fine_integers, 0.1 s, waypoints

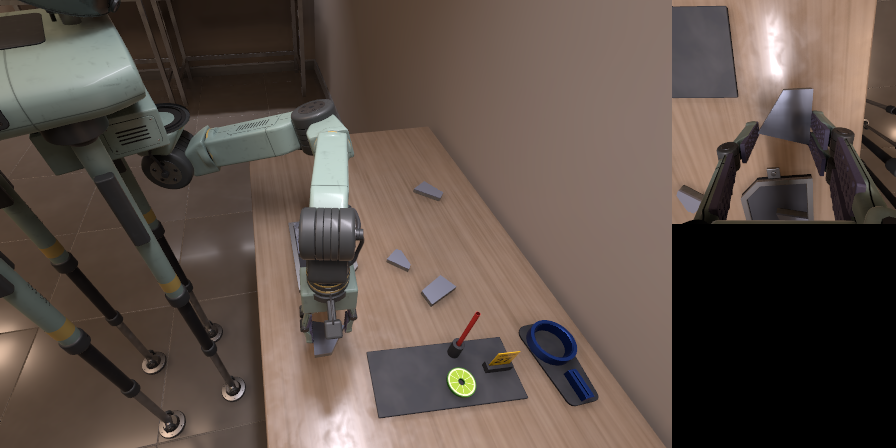R 338 -523 75, 1 -1 -100, -90 44 -1, 57. Base. Camera 181 -772 650, 38 57 -72, 84 -54 2
33769,-52292,7520,-16632,26635,-157,5717,0,0,0

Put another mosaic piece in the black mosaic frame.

39930,-45105,7541,-9524,29882,-104,5482,-38,97,-3
